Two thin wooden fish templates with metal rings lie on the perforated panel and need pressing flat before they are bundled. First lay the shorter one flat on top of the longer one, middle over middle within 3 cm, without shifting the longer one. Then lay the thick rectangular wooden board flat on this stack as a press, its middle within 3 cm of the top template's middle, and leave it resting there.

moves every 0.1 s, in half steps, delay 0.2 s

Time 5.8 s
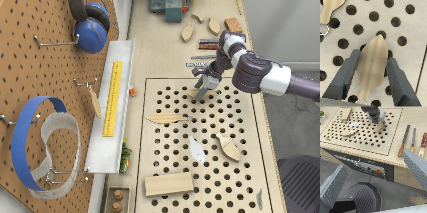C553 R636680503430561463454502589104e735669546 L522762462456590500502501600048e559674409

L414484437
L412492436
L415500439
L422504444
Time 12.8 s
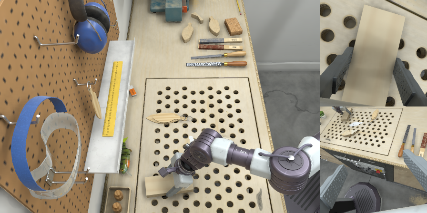C553 R636680502430561463454502589104e735669546 L490770362456590495488500599069e573689337

L502458501
L504458500
L504472500
hold
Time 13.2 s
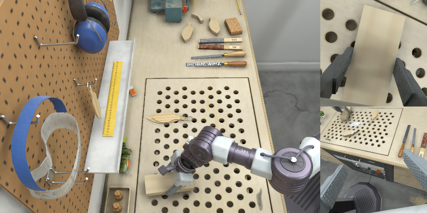C553 R636680502430561463454502589104e735669546 L490763362456590495488499599069e574688336

hold
hold
L502484525
L503470554499502502500
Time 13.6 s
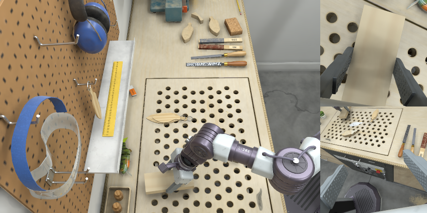C553 R636680503430561463454502589104e735669546 L490762362456590495488500599069e574688336

L503464584499504502500
L503472599500506500500
L502480610500508500500
L504488613501508498500
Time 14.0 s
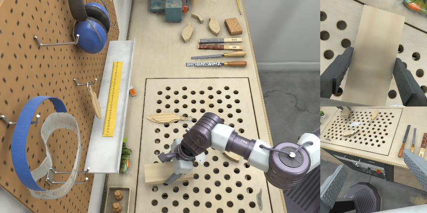C553 R636680502430561463455502589104e735669546 L490757374455589496490500600069e569684343

L504492613500508500500e465470581
L504494613500508500500
L504494617502508501500
L505498615502506501500
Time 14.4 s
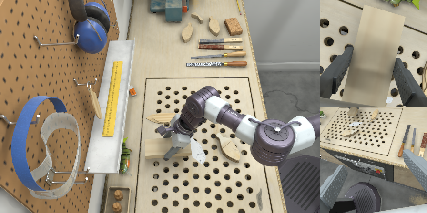C553 R636680503430561463455502589104e735669546 L490755395456590497495500600069e563680355

L504502611500506500500
L503506604500508500500
L502514590
L504524576502504501500
